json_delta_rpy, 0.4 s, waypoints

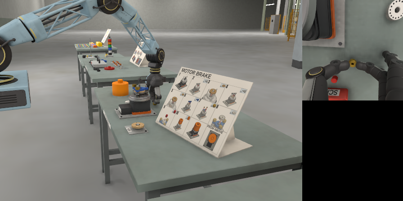R 833 265 19, -1 0 -100, 12 99 0, 15, tips 0 -20 158, 30 95 176, 0 18 160, -30 94 176. Base. Camera 186 -1097 472, 40 87 -28, 91 -42 0

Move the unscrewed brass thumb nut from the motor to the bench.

{"arm": {"position": {"x": 1.0, "y": -0.7, "z": -6.1}, "rotation": {"roll": 0.2, "pitch": -0.5, "yaw": 0.0}, "grip": 0.00, "thumb": {"thumb_x": 0.0, "thumb_y": 15.0, "thumb_z": -9.7}, "index": {"index_x": 0.0, "index_y": -0.2, "index_z": 0.1}, "middle": {"middle_x": 0.0, "middle_y": -24.1, "middle_z": -14.6}, "ring": {"ring_x": 0.0, "ring_y": 0.4, "ring_z": -0.2}}, "base": {"forward": 0.1, "left": 0.0, "turn_left": 0.0}}
